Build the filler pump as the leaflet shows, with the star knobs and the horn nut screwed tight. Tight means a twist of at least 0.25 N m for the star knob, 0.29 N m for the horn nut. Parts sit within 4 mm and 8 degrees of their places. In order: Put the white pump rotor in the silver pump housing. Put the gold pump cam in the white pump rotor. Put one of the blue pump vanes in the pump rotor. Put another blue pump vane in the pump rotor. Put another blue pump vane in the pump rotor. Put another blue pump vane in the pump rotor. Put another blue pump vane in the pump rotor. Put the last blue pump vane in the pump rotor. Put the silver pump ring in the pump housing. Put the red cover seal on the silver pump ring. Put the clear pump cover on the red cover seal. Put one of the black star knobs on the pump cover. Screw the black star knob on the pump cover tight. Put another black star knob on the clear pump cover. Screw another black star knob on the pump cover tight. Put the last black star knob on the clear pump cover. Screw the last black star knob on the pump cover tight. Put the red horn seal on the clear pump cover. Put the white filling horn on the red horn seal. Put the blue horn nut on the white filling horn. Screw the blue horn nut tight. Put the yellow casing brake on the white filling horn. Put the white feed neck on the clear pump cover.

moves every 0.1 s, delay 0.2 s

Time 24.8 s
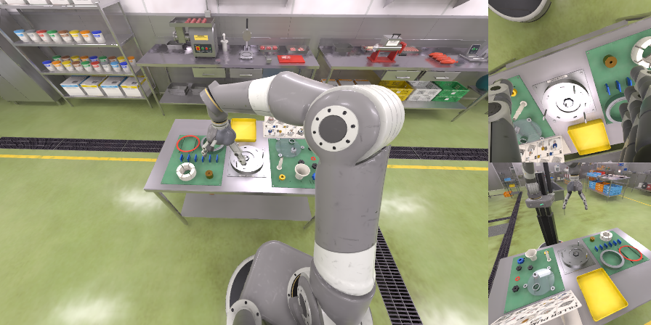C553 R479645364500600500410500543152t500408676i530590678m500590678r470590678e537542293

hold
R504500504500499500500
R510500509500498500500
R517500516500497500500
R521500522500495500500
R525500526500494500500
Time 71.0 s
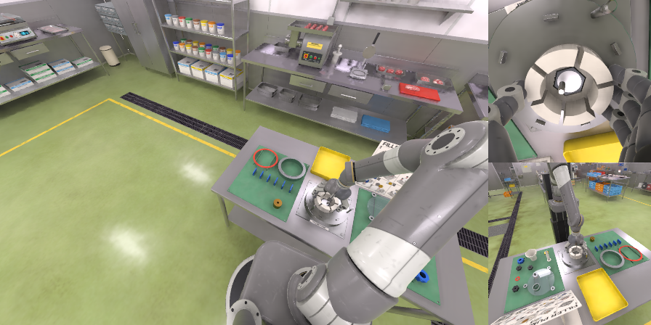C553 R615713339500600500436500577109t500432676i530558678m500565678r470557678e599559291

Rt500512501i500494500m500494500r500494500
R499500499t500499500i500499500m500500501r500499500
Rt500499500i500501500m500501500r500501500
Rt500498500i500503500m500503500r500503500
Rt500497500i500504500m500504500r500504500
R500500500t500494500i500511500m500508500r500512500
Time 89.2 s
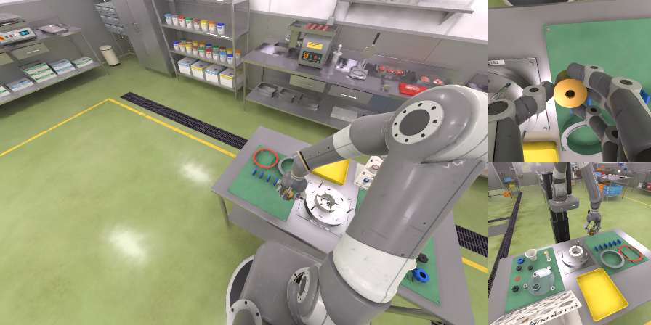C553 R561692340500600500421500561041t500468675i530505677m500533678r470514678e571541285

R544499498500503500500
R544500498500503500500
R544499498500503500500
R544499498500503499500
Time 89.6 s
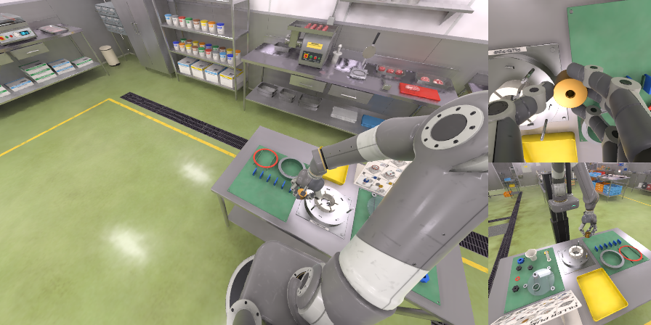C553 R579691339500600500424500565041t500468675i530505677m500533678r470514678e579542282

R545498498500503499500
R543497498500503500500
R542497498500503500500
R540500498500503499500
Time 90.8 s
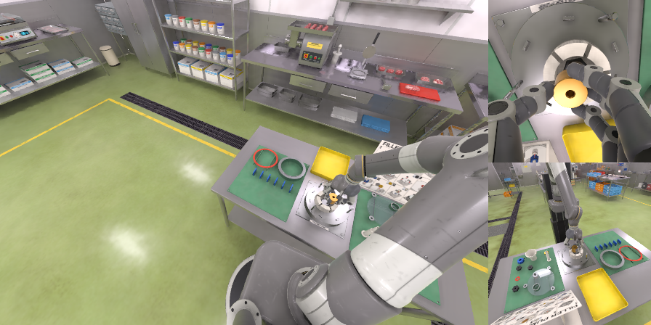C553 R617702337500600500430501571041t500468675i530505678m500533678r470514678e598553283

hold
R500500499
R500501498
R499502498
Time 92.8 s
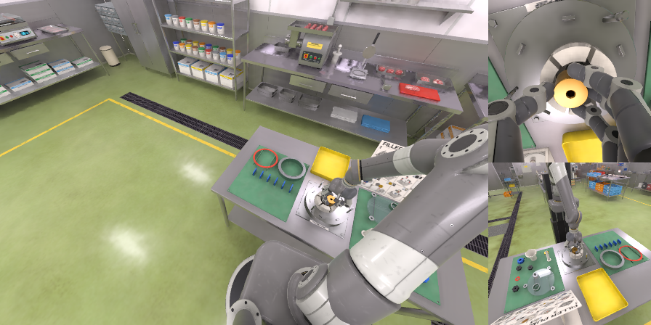C553 R617707336500600500430501571041t500468675i530506677m500533678r470514678e599555285

Rt500503499i500502500m500493498r500498499
Rt500502499i500503500m500494498r500498499
Rt500501500m500495499r500499500
Rt500500501
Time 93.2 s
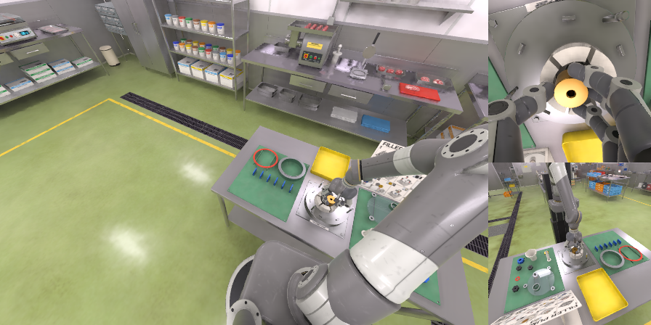C553 R617707336500600500430501571043t500468675i530507678m500534678r470515678e599555285

hold
Rt500499500m500495499
Rr500499499
R500502500t500499500m500497499
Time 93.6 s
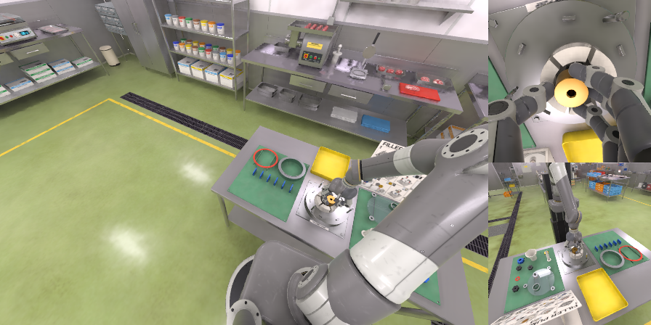C553 R617707336500600500430501571043t500468675i530507678m500535678r470516679e599555285

R500501500i500501500m500499500r500499500
R500500500m500501500r500501500
Rt500498501i500502500m500502500r500502500
Rt500496501i500503500m500503500r500503500
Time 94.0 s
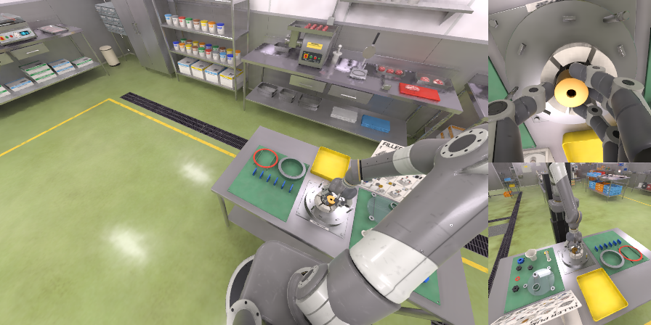C553 R617707336500600499430501571045t500468675i530508678m500536679r470517679e599555285

Rt500495501i500504500m500504500r500504500
Rt500485500i500520500m500511499r500518499
Rt500481500i500528500r500518499
Rt500481500m500505500r500518500
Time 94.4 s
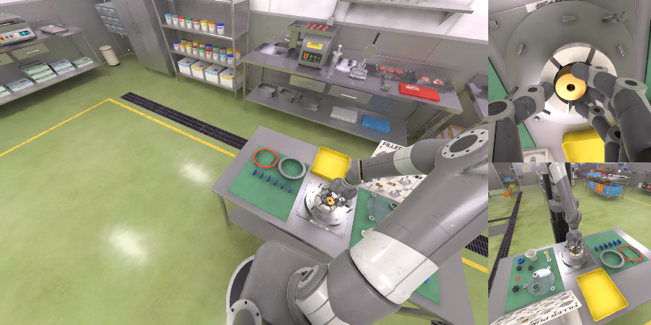C553 R617707336500600500430500571054t500463675i530515678m500541678r470523678e600555285

Rt500493500i500515500m500498500r500516500
Rt500503500i500509500m500495500r500512500
R500501500t500509500i500507500m500495500r500509500
hold
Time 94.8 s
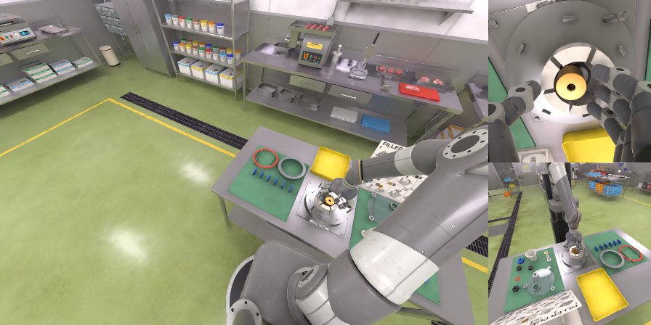C553 R617707336500600500430500571072t500449675i530538678m500544678r470542678e600555285

Ri500504501m500498500r500502501
Rr500500501
R500500501i500502501r500499501
R500495500i500501501r500498501
R499489500r500498500
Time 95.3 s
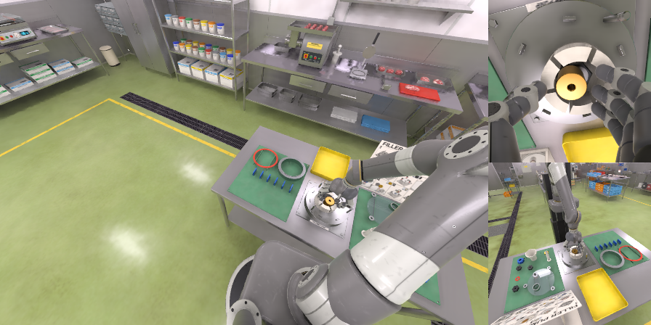C553 R617707336500600500430500571061t500456675i530543678m500541678r470545678e600555284

R498482501i500498500r500497500
R496478503i500497499r500497499
R491478506500499500500
R486479508r500498500
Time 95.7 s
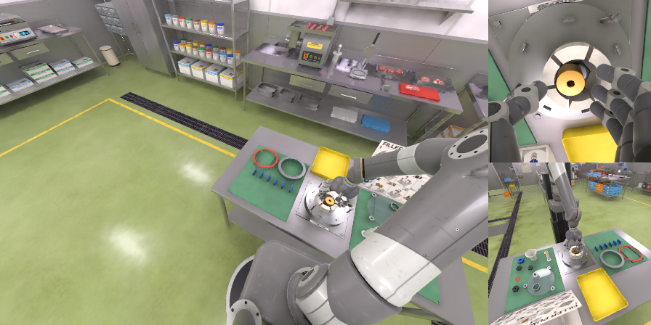C553 R617701337500600500430500571061t500456675i530543679m500541678r470543678e597551281

R482481511499498500500
R479484514
R480487513500498500500
R482488510500498500500
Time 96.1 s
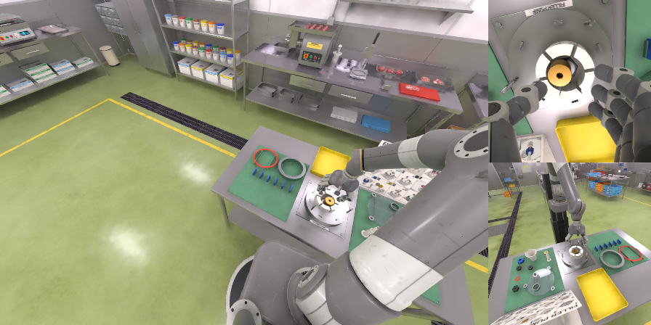C553 R610692341500600500428500570061t500456675i530541678m500541678r470541678e591547281

R485490507
R489493507500499500500
R494496504
hold
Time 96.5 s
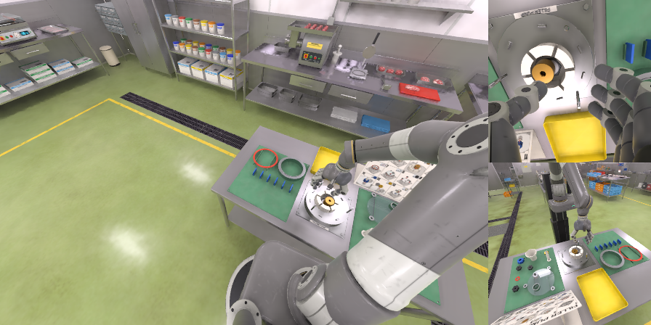C553 R603687345501600500427501568061t500456675i530541678m500541678r470540678e587545281

hold
hold
Rr500501500
Rt500493503i500513503m500507502r500512502
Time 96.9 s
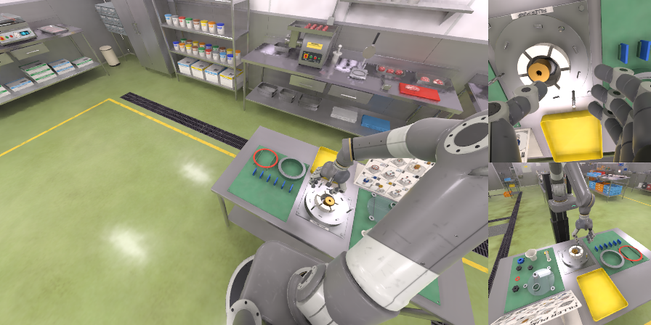C553 R602687346501600500426501568061t500456675i530541678m500541678r470540678e587545281

Rt500478505i500538502m500523504r500536502
Rt500461503i500557494m500533503r500559493
Rt500459498i500564479m500540498r500559484
Rt500474497i500540482m500528496r500540484
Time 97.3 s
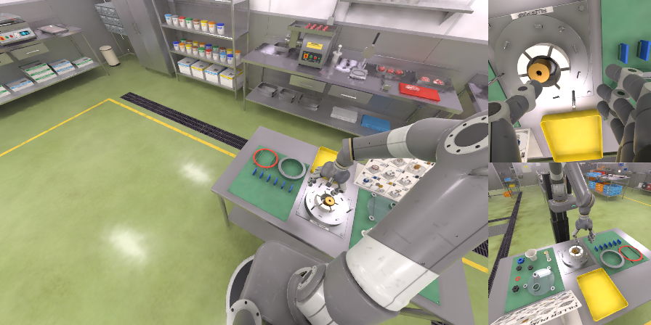C553 R602687346500600500426501568102t500436681i530577680m500563682r470576680e587545281

R500500500t500487496r500521488
Rt500492497i500510492r500514490
Rt500495498r500509492
R499500501t500502499i500507495m500497500
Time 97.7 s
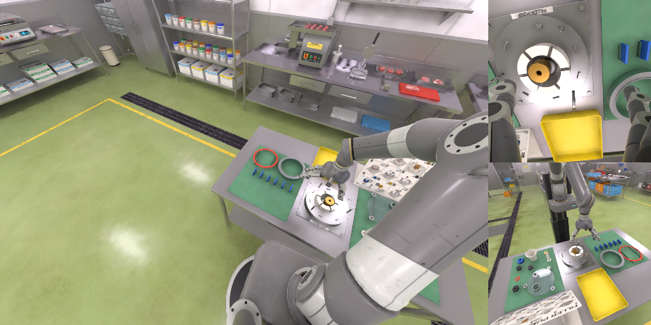C553 R602687346500600500426500568152t500410677i530618662m500590679r470618662e587545281

R493500504500499500500t500512500m500489500
R485500509500498500500
R477501514500498500500t500510499m500490499
R470501518500497500500t500508499m500490499
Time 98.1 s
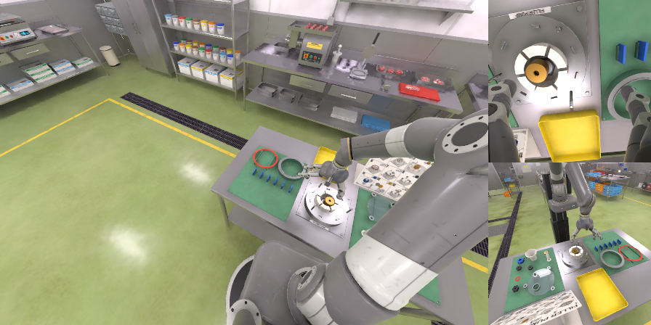C553 R599687348500600500425500567139t500418677i530625656m500580679r470624657e586545282

R465502521500497500500t500507499m500490499e492505514
R461502522500497500500t500506500m500489500
R460503522500496500500t500507500m500488500
R461503523501496500500t500507500m500488500
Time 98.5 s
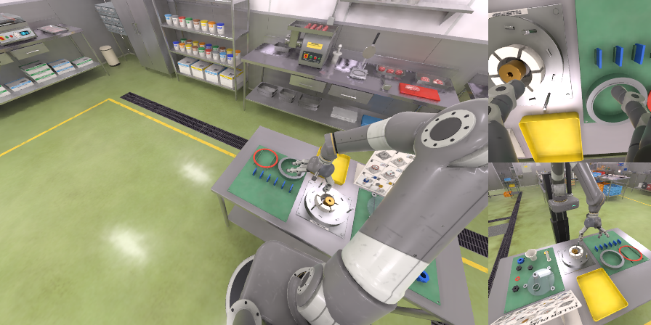C553 R584687357500600499423501563118t500426676i530625657m500568678r470624657e582547289

R462503523501497501500t500508500m500488500
R463502522500497501500t500508500m500488500
R462502522500496500500t500509500m500488500
R461503522500496500500t500509500m500488500
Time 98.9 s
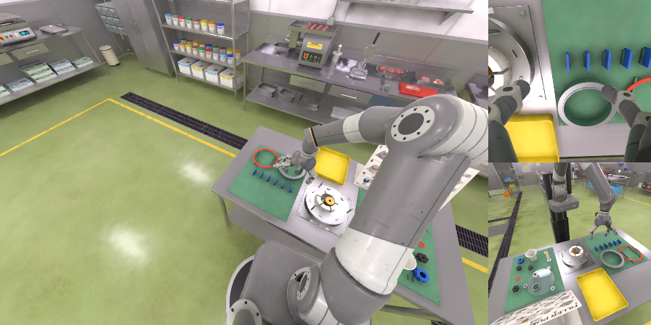C553 R567689367500600499420500559095t500434676i530625657m500552678r470624657e576551297

R461503522501497500500t500510500m500488500
R462504522501496500500t500510500m500488500
R462504522500496500500t500509500m500488500
R462505522500497500500t500511500m500488500
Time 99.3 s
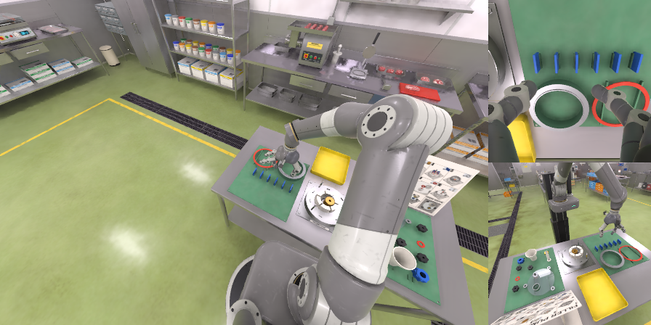C553 R550690377500600500416501555070t500445676i530625657m500538678r470624657e569556306

R463509521501497500500t500512500m500488500
R466514519t500512500m500494500
R469520518501499501500t500512500m500495500
R471525517t500512500m500496500
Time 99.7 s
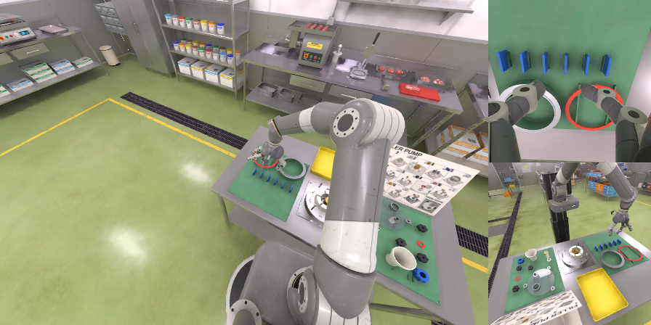C553 R534694386501600499414501551044t500457676i530625657m500525678r470624657e560564315

R473526515t500513500
R476524513t500513500
R481519510t500503499i500499501m500494498r500499501
R487514508t500509496i500496503m500484494r500496504
